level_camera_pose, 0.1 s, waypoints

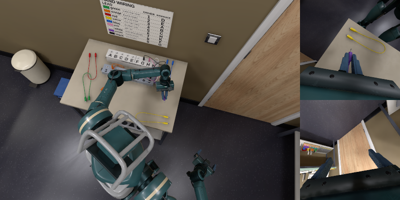R 387 1245 91, 52 71 48, -68 0 73, 110. L 133 1221 483, 5 88 -48, -100 0 -9, 10. Base. Camera 1344, 3 93 35, 100 -3 0
R597811273552571548432500573110 L533805371505588452400500491010 B500500500

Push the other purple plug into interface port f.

L528796380496595470401500513000
